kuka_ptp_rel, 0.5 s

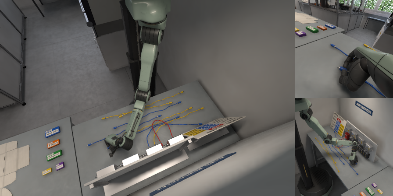R joints 38 27 64 -40 -92 130, 452 -486 864, 18 -36 -91, -94 -34 -5, 0, tips 23 44 128, 26 69 130, 8 53 84, -13 48 74. Torso joints 739. Base. Camera 731 -271 1968, -46 16 -87, 36 93 -1

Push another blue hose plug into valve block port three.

PTP_REL {A1 -1.79, A2 -8.62, A3 22.25, A4 3.44, A5 -0.95, A6 -19.94}
SET_thumb({thumb_x -0.4, thumb_y -3.4, thumb_z 2.4})
SET_index({index_x 0.0, index_y 1.3, index_z 1.7})
SET_middle({middle_x 0.0, middle_y 0.0, middle_z -4.8})
SET_ring({ring_x 0.0, ring_y 1.8, ring_z -5.3})
